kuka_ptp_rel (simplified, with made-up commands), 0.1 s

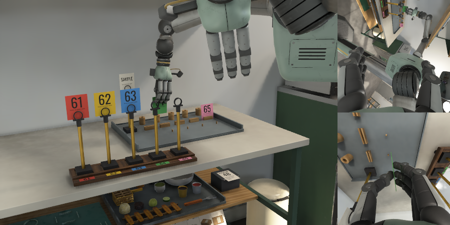R joints 98 49 -118 71 -62 18 -21, 619 -404 173, 8 14 -99, -72 70 4, 0, tips 0 -7 145, 23 6 147, 0 7 146, -23 8 146. L joints 56 143 -61 129 -40 85 -131, 207 366 495, 11 -87 -47, 24 -44 87, 126, tips 0 76 145, 23 -74 147, 0 -74 147, -23 -74 147. Torso joints 892. Base. Camera 101 1000 527, 31 -91 -27, -95 -31 -3

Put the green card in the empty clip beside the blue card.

R: PTP_REL {A1 0.63, A2 -0.72, A3 0.91, A4 1.86, A5 -1.25, A6 -0.77, A7 1.89}
R: GRIP(0.4)
L: PTP_REL {A1 -0.03, A2 -0.05, A3 -0.02, A4 -0.03, A5 0.01, A6 -0.03, A7 -0.02}
